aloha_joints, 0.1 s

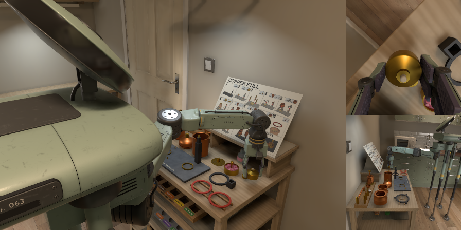R joints -42 102 95 78 -103 -87 -80, 829 32 70, 1 0 -100, -71 70 -1, 52. Torso joints 615. Base. Camera -5 -490 715, 56 74 -38, 79 -61 0
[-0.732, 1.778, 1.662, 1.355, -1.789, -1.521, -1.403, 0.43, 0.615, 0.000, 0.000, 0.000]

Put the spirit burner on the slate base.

[-0.864, 1.820, 1.645, 1.461, -1.828, -1.525, -1.376, 0.37, 0.614, 0.000, 0.000, 0.000]
